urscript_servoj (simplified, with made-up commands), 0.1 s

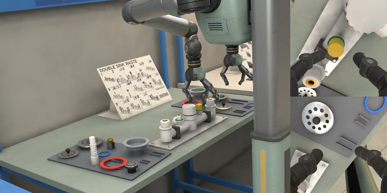R joints 87 84 -123 136 -64 -25 -79, 268 -361 152, 0 0 -100, -82 -57 0, 46, tips 0 -32 145, 23 102 129, 0 31 147, -23 101 131. L joints 84 -6 -114 109 -69 -13 53, 292 -72 141, -2 -1 -100, 87 50 -2, 40, tips 0 30 145, 23 -90 138, 0 -27 147, -23 -90 138. Torso joints 938. Base. Camera -762 1426 641, 65 -71 -25, -75 -66 -9
right: servoj([1.5236, 1.4714, -2.1458, 2.3739, -1.1089, -0.4420, -1.3736])
right: rq_move(162)
right: set_thumb([0.000, -0.032, 0.145])
right: set_index([0.023, 0.102, 0.129])
right: set_middle([0.000, 0.031, 0.147])
right: set_ring([-0.023, 0.101, 0.131])
left: servoj([1.4598, -0.1042, -1.9908, 1.8980, -1.1976, -0.2196, 0.9312])
left: rq_move(174)
left: set_thumb([0.000, 0.030, 0.145])
left: set_index([0.023, -0.090, 0.138])
left: set_middle([0.000, -0.027, 0.147])
left: set_ring([-0.023, -0.090, 0.138])
set_torso([0.938])
set_base([0.000, 0.000, 0.0000])

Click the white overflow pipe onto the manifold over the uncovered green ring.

right: servoj([1.5228, 1.4678, -2.1464, 2.3742, -1.1087, -0.4438, -1.3699])
right: rq_move(161)
right: set_middle([0.000, 0.032, 0.147])
right: set_ring([-0.023, 0.103, 0.128])
left: servoj([1.5190, 0.0170, -1.9981, 2.0277, -1.1869, -0.2151, 0.9276])
left: rq_move(166)
left: set_thumb([0.000, 0.032, 0.145])
left: set_index([0.023, -0.100, 0.131])
left: set_middle([0.000, -0.029, 0.147])
left: set_ring([-0.023, -0.100, 0.131])
